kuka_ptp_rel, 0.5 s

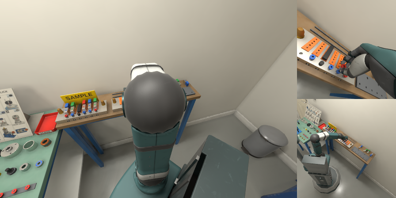R joints 46 -6 130 19 0, 370 -301 96, 0 -1 -100, 70 -72 1, 8, tips 15 35 124, 24 58 126, 7 57 125. Torso joints 544. Base. Head -53 44. Camera -10 108 600, 43 -57 -69, -80 -60 0

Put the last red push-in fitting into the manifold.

PTP_REL {A1 -13.84, A2 1.34, A3 1.51, A4 -3.09, A5 -0.11}
GRIP(0.0)
